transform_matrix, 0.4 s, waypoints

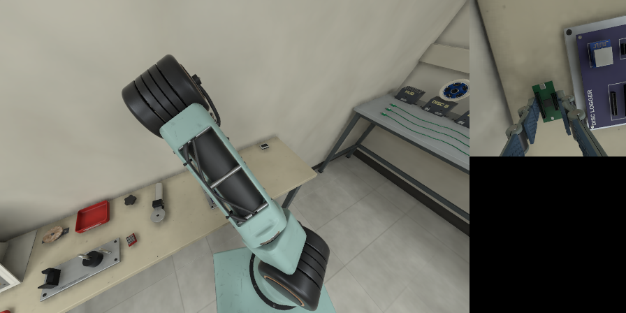R 500 148 48, 1 0 -100, -93 -37 -1, 31. Base. Camera -3 121 673, 66 -12 -74, -18 -98 0
matrix: 0.368 -0.930 0.008 0.500 -0.930 -0.368 0.005 0.148 -0.001 -0.010 -1.000 0.048; gripper: 0.031
base: 0.000 0.000 0.000

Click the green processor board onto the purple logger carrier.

matrix: 0.837 -0.547 0.007 0.489 -0.547 -0.837 0.010 0.147 0.000 -0.012 -1.000 0.080; gripper: 0.000
